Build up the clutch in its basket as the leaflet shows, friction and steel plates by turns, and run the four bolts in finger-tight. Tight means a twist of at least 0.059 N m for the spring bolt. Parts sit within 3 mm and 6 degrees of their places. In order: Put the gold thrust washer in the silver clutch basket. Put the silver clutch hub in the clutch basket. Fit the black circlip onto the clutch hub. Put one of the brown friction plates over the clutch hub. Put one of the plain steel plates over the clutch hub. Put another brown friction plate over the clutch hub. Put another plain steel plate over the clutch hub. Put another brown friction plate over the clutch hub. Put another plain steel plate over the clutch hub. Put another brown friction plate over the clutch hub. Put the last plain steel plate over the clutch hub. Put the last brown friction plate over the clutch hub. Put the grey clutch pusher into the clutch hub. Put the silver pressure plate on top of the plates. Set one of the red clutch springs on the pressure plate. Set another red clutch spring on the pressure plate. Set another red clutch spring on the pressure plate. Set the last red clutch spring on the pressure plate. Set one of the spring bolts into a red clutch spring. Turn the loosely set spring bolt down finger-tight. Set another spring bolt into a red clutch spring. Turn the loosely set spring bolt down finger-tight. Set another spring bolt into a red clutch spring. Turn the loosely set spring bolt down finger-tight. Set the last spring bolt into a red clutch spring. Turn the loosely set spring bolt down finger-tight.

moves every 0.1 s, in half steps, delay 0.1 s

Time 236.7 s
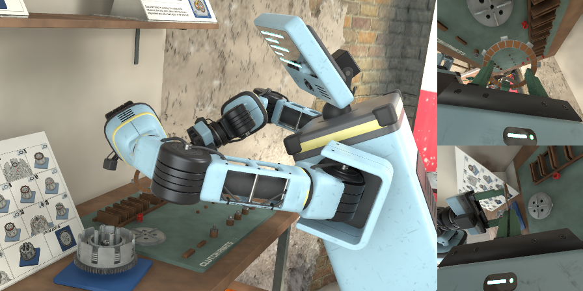C514 R472602600421555471530574560002e540572689 L464608597529575560445462575067e483574496

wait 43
R500500500500500500515
R500500500500500500511
hold
hold
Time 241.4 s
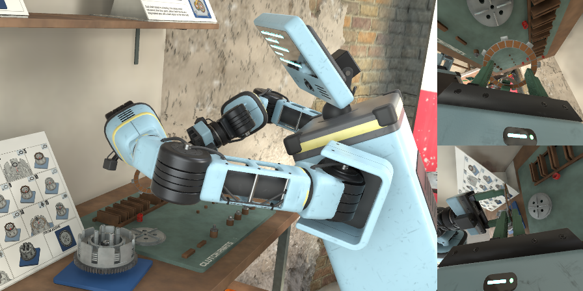C514 R472602601421555471530574560011e540572689 L464608597529575560445462575067e483574496

R500500500500500500507
R502498500
R506496501
R514492504
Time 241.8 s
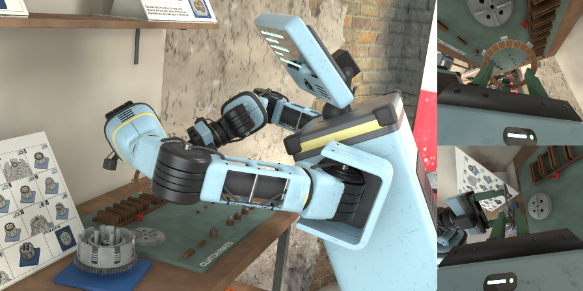C514 R472602601421555471530574560020e540572690 L464608597529575559446462575067e483574496

R521488509500500500505
R526484516
R531486525503498496508 L499500496498500500500
R539492540505494491500 L494502487494498501500
